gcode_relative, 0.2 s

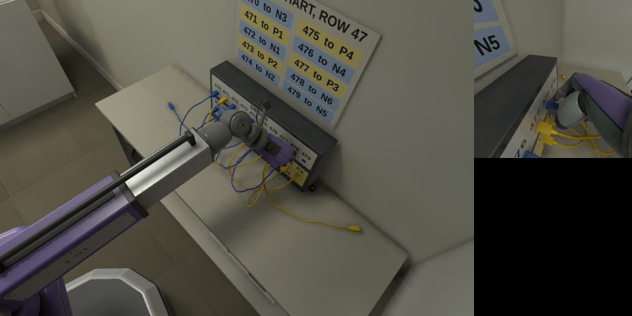R 857 25 163, 61 18 -77, 24 -97 -3, 0, tips 11 41 119, 15 65 123, 7 33 70, -8 29 64, -17 31 56. Base. Camera 419 -312 873, 33 46 -82, 85 -52 5

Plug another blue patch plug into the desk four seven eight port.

G91 G1 X-7.6 Y-4.5 Z0.8
M100 (thumb) -3.0 -9.1 7.4
M100 (index) -2.6 11.4 7.1
M100 (base) 0.4 0.2 0.0
